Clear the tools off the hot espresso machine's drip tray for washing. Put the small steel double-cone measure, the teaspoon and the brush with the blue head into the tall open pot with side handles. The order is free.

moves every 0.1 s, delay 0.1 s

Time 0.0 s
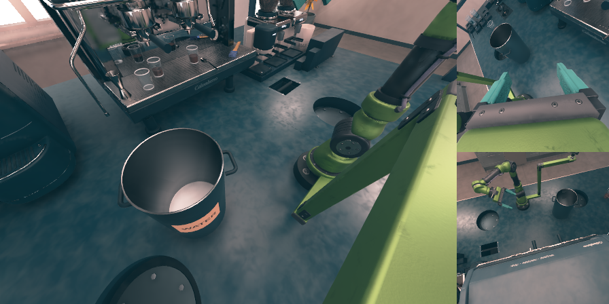C553 R551517381432563463473526593094e591499327

hold
R496503500
R489508500499500499500
R480515500498499499500
R470523500498498498500
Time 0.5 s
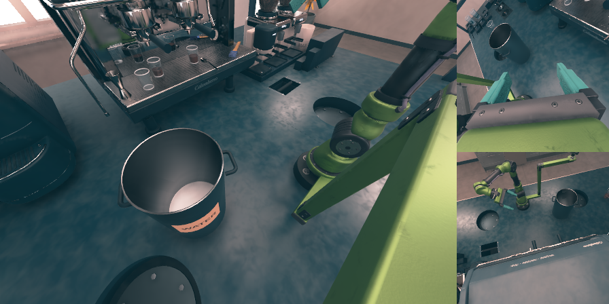C553 R546521381432563462473527592094e590499327

R463528500498498497500
R459530499497498497500
R457531499497499498500
R456530499498500498500
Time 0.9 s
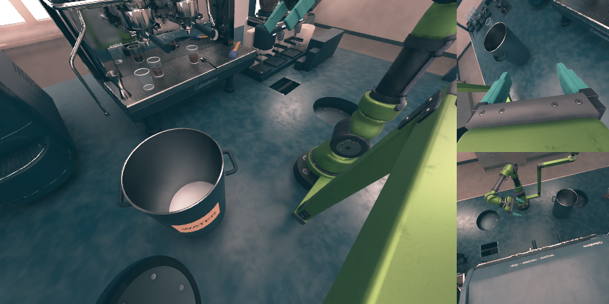C553 R529533381436564457471532590094e584500330

R456529498499501498500
R455527497500503498500
R453525496502505498500
R452524496503506498500
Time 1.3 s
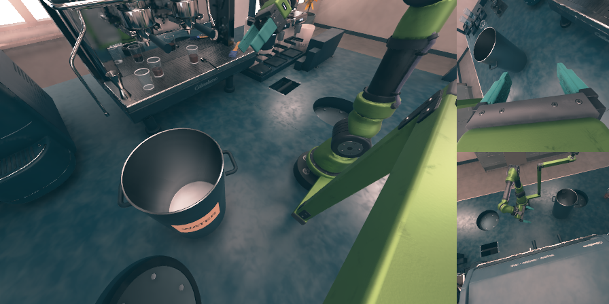C553 R510545380437566459475533591094e577501332

R451522495504508499500
R451520494505510499500
R450518493506511499500
R449516493507513500500
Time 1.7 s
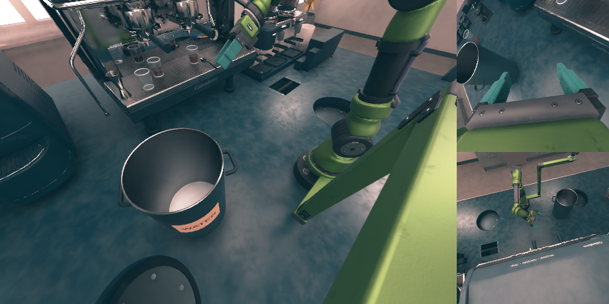C553 R489554377434569471488528595094e571501331

R449513492508514500500
R449512491508515500500
R449511491509516500500e480505486
R449511491509516500500
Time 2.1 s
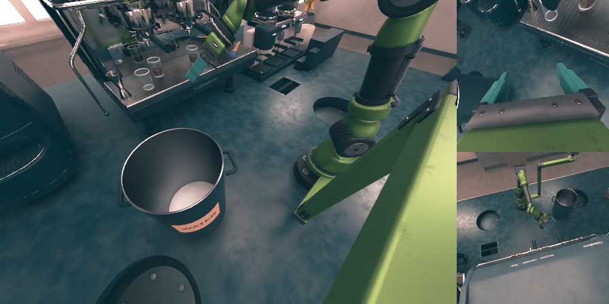C553 R467560374431572494509517598094e564503327

R449510491509514501500
R449510491508513502486e469513488
R449509490507511504500e468516490
R448509491506509506472
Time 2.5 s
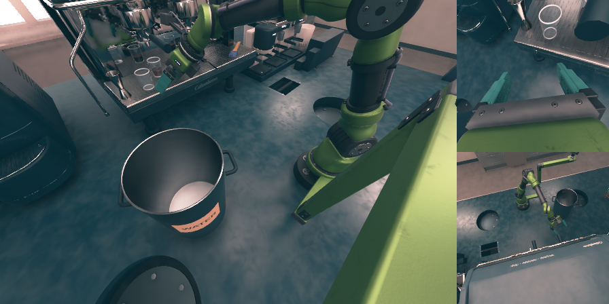C553 R445565370430570515528507596094e551508321

R447508491505507507500
R447508493505505508473
R451505501505506507500
R458503515505508505500
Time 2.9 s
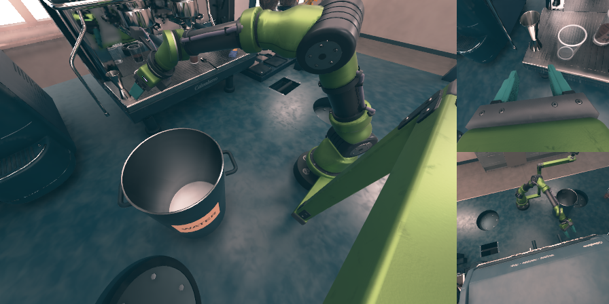C553 R424569367426562526537504593060e534520317

R470500520505507503500
R483499518504505501500
R492498512503504500500
R497499506
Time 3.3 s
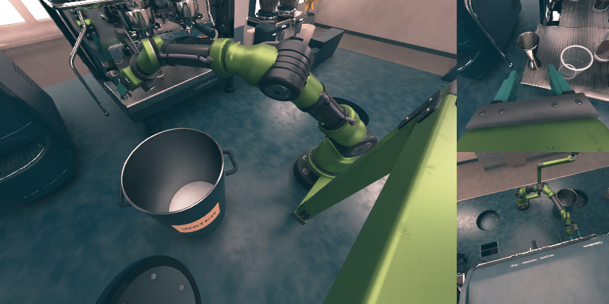C553 R415569374427559536544500590060e525531317

R499499502
hold
hold
R499500500
R495502502500500501500
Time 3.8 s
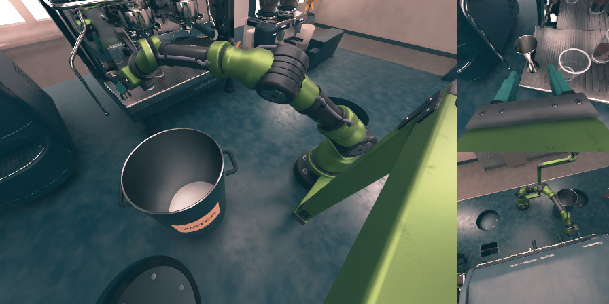C553 R414569375427558537545500589060e525531317

R488504504501501501500
R480507508501501501500
R475509510
R477510511500500501500
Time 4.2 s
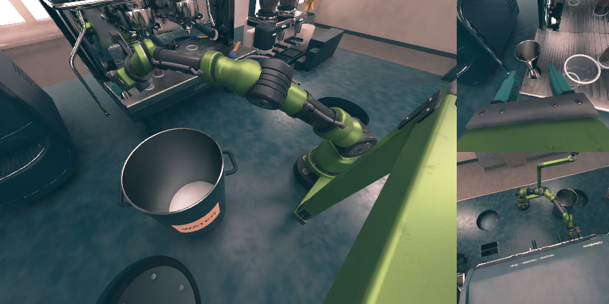C553 R407571378427557538546500589060e519541322

R481508509
R486505508
R490504505
R494503502
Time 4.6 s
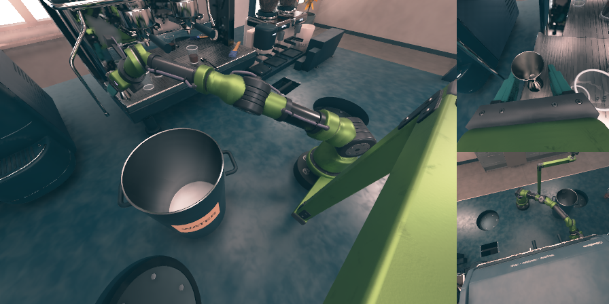C553 R400574381427557538546500589060e514552332

hold
hold
R500500500500500500460
R500500500500500500460
R500500500500500500460
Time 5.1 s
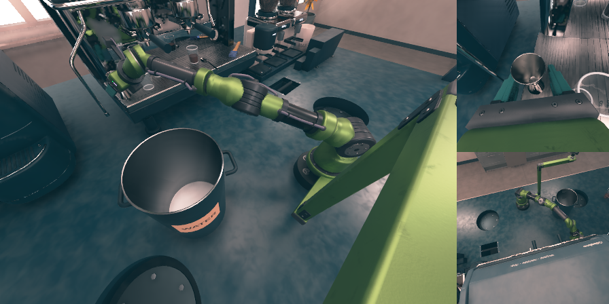C553 R400574381427557538546500589060e514553333

R500500500500500500460
R500500500500500500460
R500500500500500500468
R501499500
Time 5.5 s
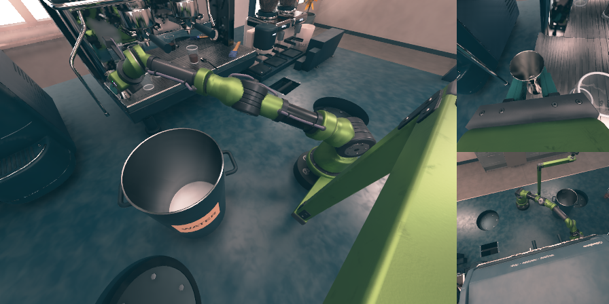C553 R400574381427557538546500589026e514553333

R503493499
R506488497
R508486495
R508487495
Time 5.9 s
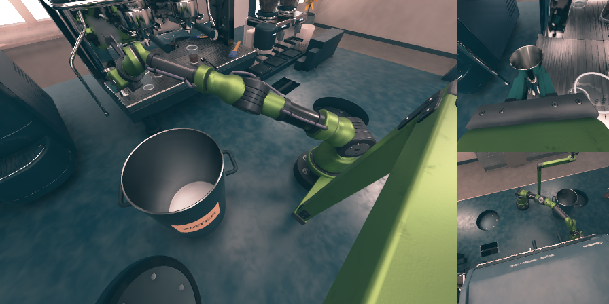C553 R402571380427557538546500589025e516548329

R506492497
R502497499
hold
hold
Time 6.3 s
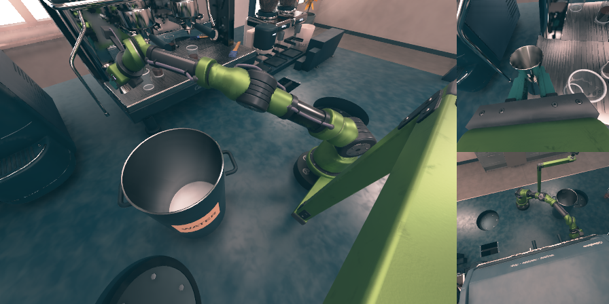C553 R403568379427557538546500589025e517545327

R504498493499498500500
R508495483497495500500
R515493471494491499500
R521493465492488497500e522465485
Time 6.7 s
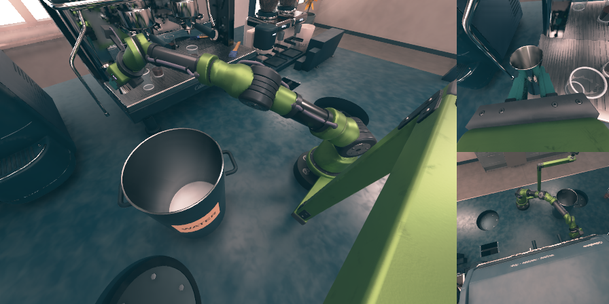C553 R406567375425558532541503591025e521537323

R524493462491486494500
R526494464491485491500
R528494467491486490500
R528494468490486490500
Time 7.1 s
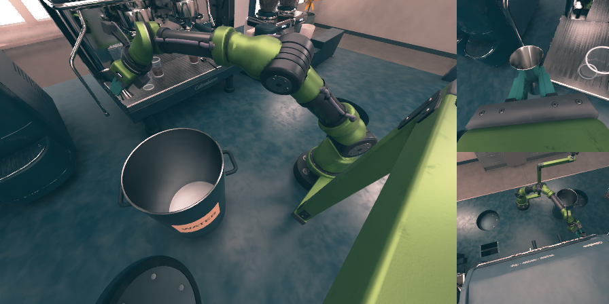C553 R416564359426567509523512597025e530525321

R529493468491486489500
R531492468493486488500
R533490468494487487500
R534489467496487486500
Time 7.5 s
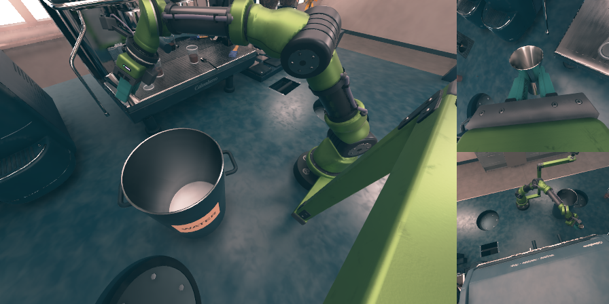C553 R429561345438577487506521598025e536518321

R534487468498487485500
R535485468499487485500
R535484469500488485500
R535484469501488484500
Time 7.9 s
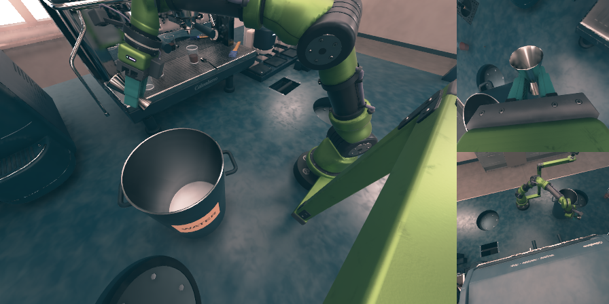C553 R444555331459588475492524597025e540515319

R535484470502488484500e502499499
R536483470503489484500e502499500
R537484469504489485500e504497499
R538486467505488486500e506496498
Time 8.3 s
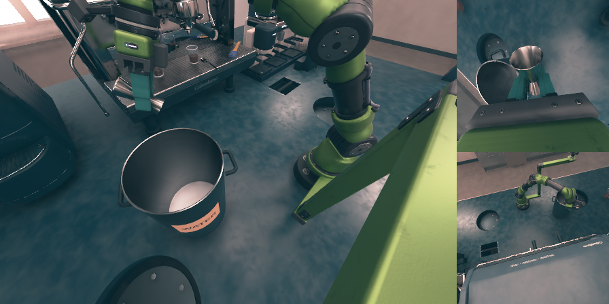C553 R459548318483595473480523595025e542514318

R538490465507488487500e510493496
R538494463510489490500e515491493
R537502462513490493500e519489492
R533511464513490495500e519490493
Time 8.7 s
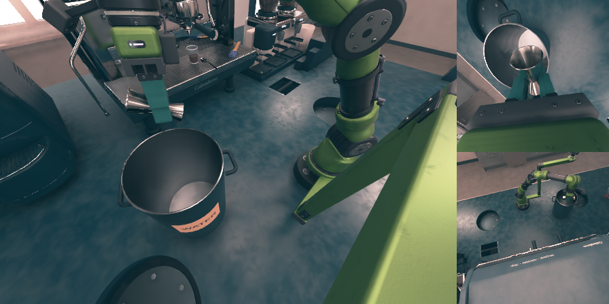C553 R475545303502599484467516593025e549510316

R525527473510492496500e515492499
R516540483507496498500e510495504
R508546492503498499500e505497505
R502543497e501499503
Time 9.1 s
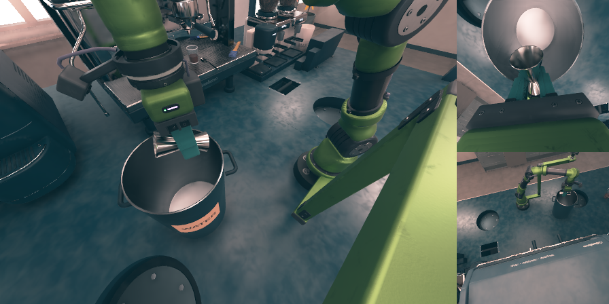C553 R484558292508600498458505591025e554507316

R500533499500500500500
R500520500
R500510500
hold
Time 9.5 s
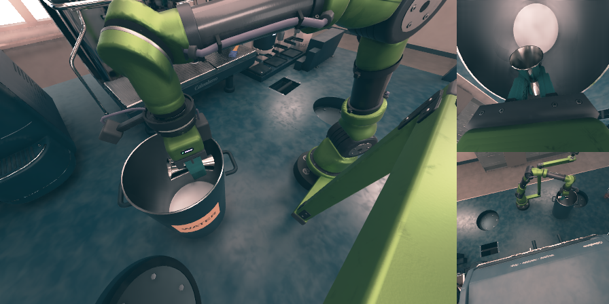C553 R484570292508600498458505591025e554507317

hold
R500500500
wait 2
R499508499
R497517499
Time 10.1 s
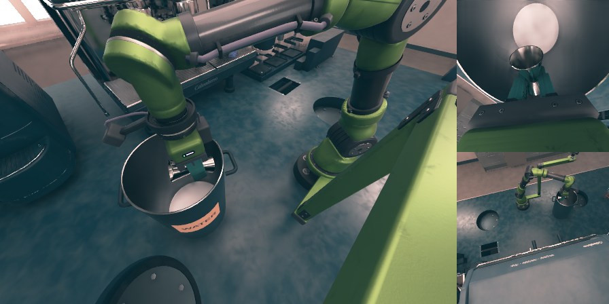C553 R484572292508600498458505591025e553507317

R498530498
R498540499
R499547499
R500550500
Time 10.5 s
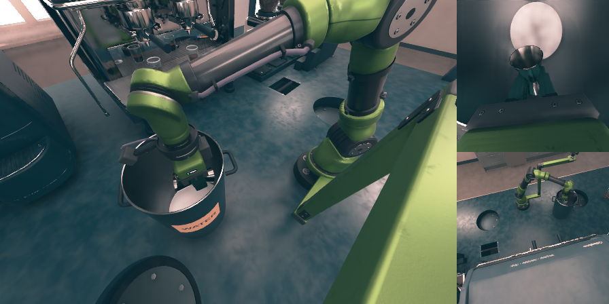C553 R483588291508600498458505591025e549509316

R500551500
R500550500
R500549500
R500546500
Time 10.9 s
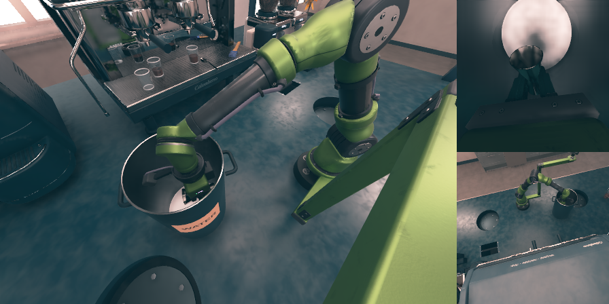C553 R483610291508600498458505591025e542514315

R500537500
R500527500
R500519500
R500514500500500500535
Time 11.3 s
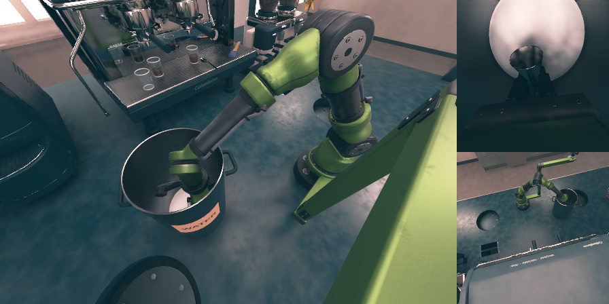C553 R483623292508600498458505591025e537518314

R500507500
hold
hold
hold
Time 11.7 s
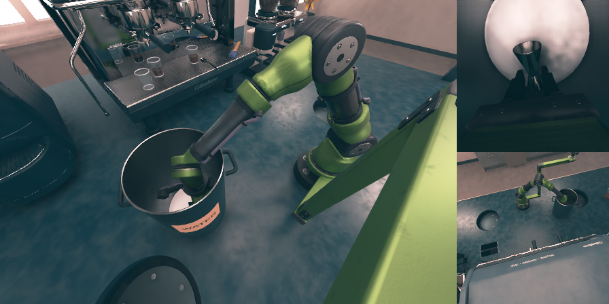C553 R483625292508600498458505591049e536519314

hold
hold
hold
hold
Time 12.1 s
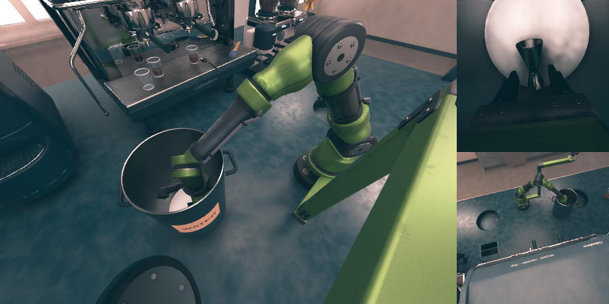C553 R483625292508600498458505591060e536519314

hold
hold
hold
hold
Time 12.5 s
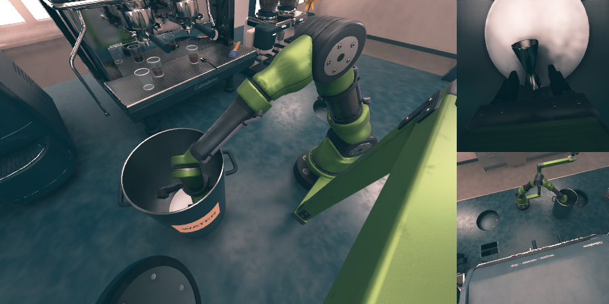C553 R483625292508600498458505591060e536519314

R500491500
R500481500
R500467500e514488506
R500456500
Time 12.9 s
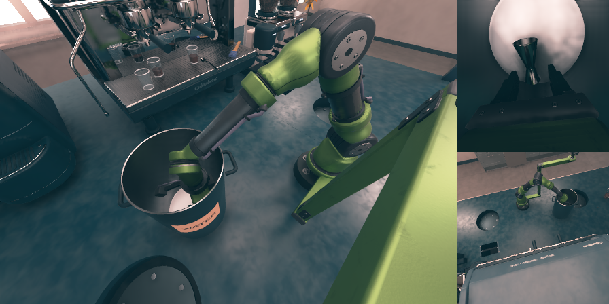C553 R483617292508600498458505591060e539516315

R500449500
R500447500
R500446500
R500446500
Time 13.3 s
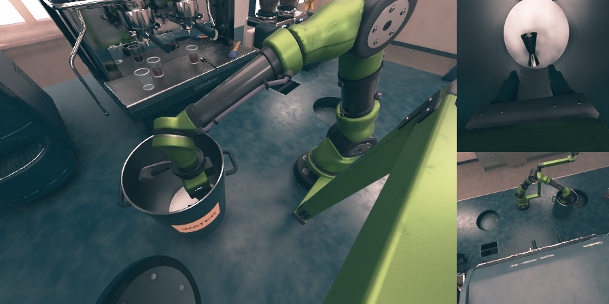C553 R483594292508600498458505591060e548510316

R500446500
R500447500
R499447502500501500500
R497448506500501501500
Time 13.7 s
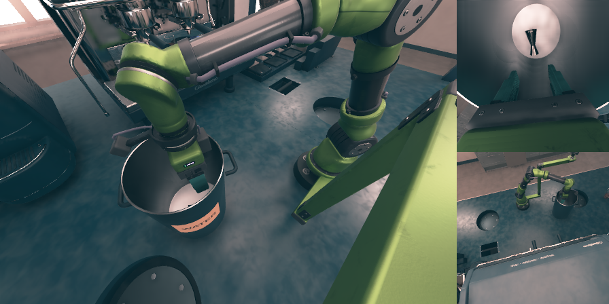C553 R483571292508600498458505591060e553508316

R494451515501504504500
R490456526502507507500
R486467538502509510500
R482477546502511512500
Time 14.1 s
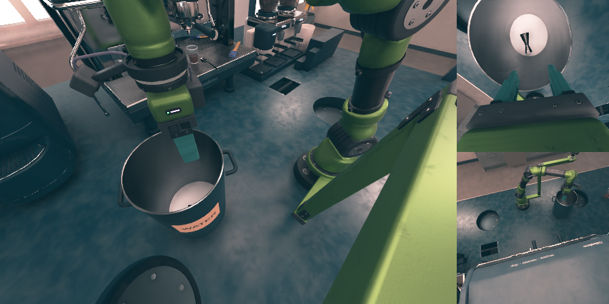C553 R479553302498600500466499594060e556506318

R481484550503513513500
R481488551503513514500
R482492552502512514500
R484495553502512515500
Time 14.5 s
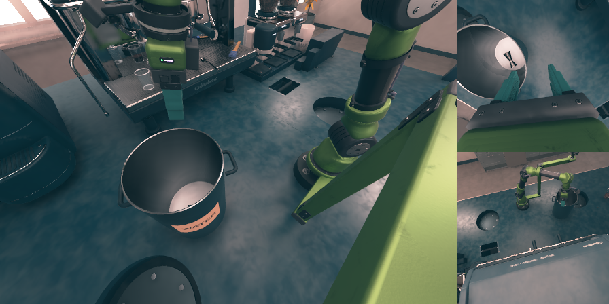C553 R471547324478598505485491599060e560504322

R488498553502512515500
R492501553501511516500
R496505554500510517500
R499508553500509517500
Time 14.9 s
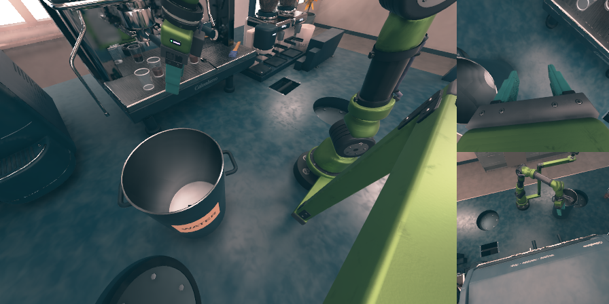C553 R468548347458590512504489599060e568502326

R503511553500508517500
R506513553500508517500
R508513553501509515500
R509513554502510513494
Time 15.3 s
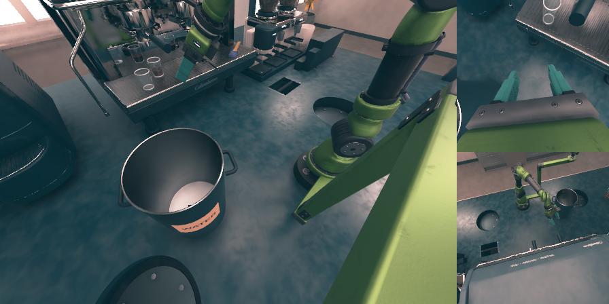C553 R470553369440578518519492598060e575500327

R511512555503511512500
R512512555503512510489
R514512555504514508500
R515512555505515506494
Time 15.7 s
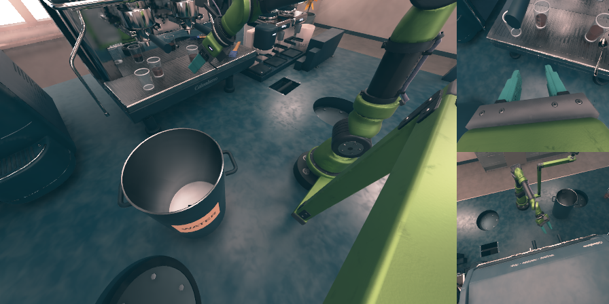C553 R475558393433567533537492592049e574501330

R516512555505516505500
R516511555505516505495
R516512554504516505500
R515514553503515505500
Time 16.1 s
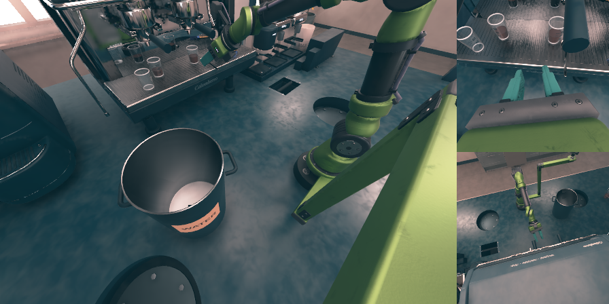C553 R481563416439559552558490581038e569503335

R512517549499513505500
R508519542496511505500
R504516529496508504500
R501511517497504503500
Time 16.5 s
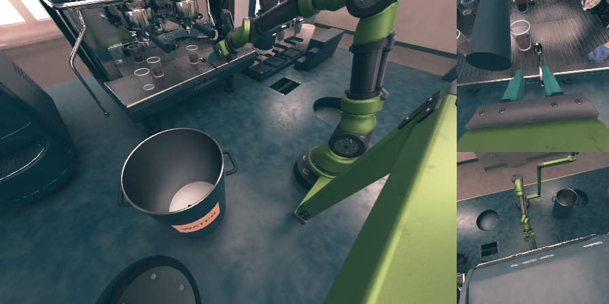C553 R485571434444558560571497570038e563507345

R500505508498502502500
R501502504
hold
hold
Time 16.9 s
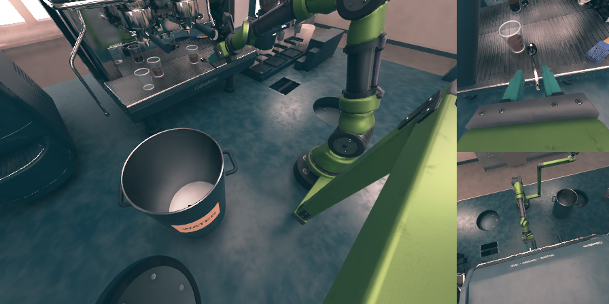C553 R485572436444558559573500569038e563508347

hold
R496504505500498500500
R492508511500497500500
R491511514500497500500
R490512512
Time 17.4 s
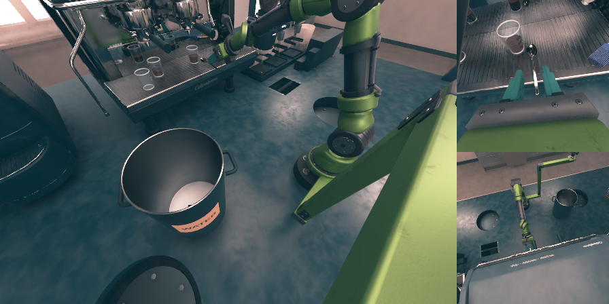C553 R483575440442558558570500571038e562510353

R492512509500498500500
R494510506
hold
R499501501
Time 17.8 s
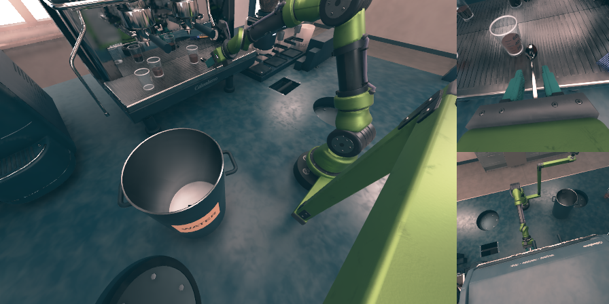C553 R480579443441558556569500572038e561513357

hold
R500501500500500500462
hold
hold
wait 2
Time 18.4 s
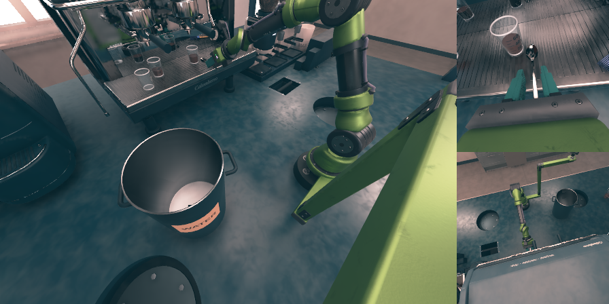C553 R480579443441558556569500573019e561513357

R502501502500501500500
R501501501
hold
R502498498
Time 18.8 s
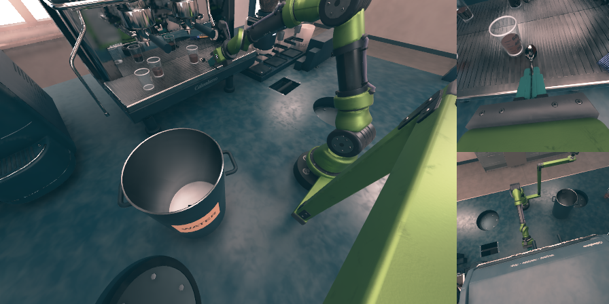C553 R480579443441558557569500572006e561513357

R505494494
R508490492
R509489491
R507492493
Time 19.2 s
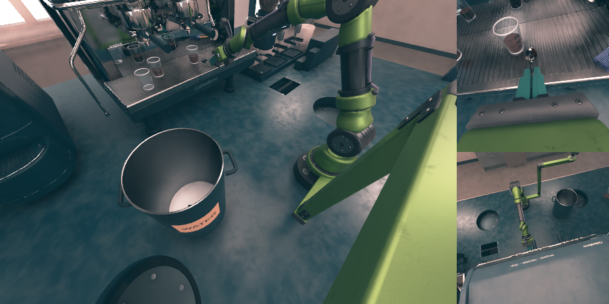C553 R483576440441558557569500572007e563510354

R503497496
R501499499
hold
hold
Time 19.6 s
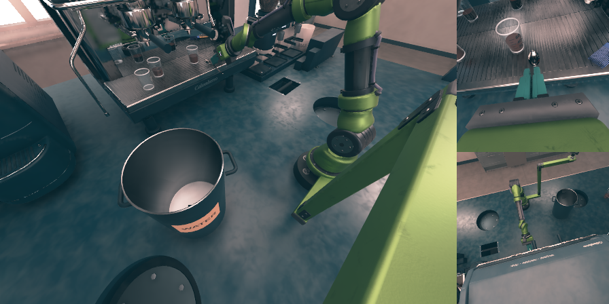C553 R484575439441558557569500572007e564509353

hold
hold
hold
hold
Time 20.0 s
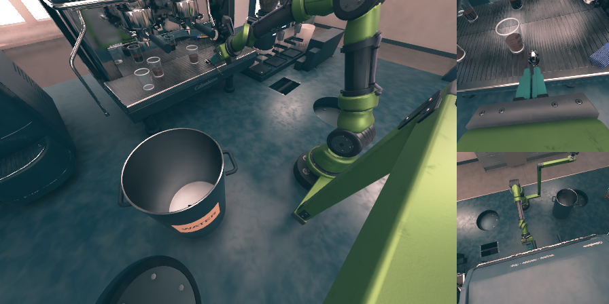C553 R484575439441558557569500572000e564509353

R500500500500500500536
hold
hold
hold
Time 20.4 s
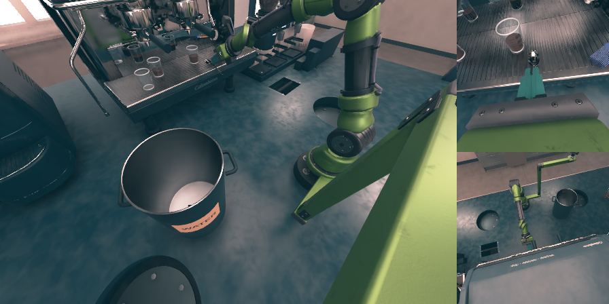C553 R484575439441558557569500572017e564509353

hold
hold
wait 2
R498504503500502500500
R495508506500503500500
